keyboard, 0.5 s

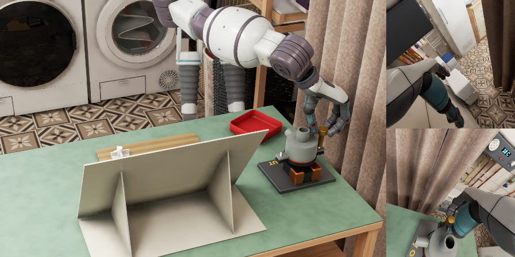R 363 892 1428, 0 100 0, 99 0 14, 18, tips 23 38 153, 34 76 154, 9 78 155. L 946 837 1779, 0 100 0, -11 0 99, 119, tips 21 13 152, 30 -130 154, 6 -130 154. Camera 1035, 1 53 85, 100 -2 0

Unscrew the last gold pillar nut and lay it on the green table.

R> d1 r1 w2 e36 z6 thumb 0 -3 0 index 0 3 0 middle -1 4 0
